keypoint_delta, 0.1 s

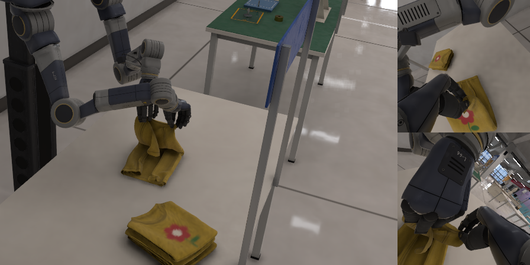R 7 891 1578, 7 99 13, 40 -15 91, 0, tips 17 44 122, 23 57 125, 4 55 125, -12 50 122, -28 52 109. L -104 889 1607, -1 99 12, 0 -12 99, 0, tips 14 -41 123, 16 -56 126, 4 -53 125, -13 -48 122, -28 -50 109. Base. Camera 1051, 5 50 86, 99 -11 0

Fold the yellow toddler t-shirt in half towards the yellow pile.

R492512474501501503500500503t503522489i498483493m501492496r500500500l500501500 L493513474499500502499500503t505474487i503519492m501508496r500500500l500500500 B500500500
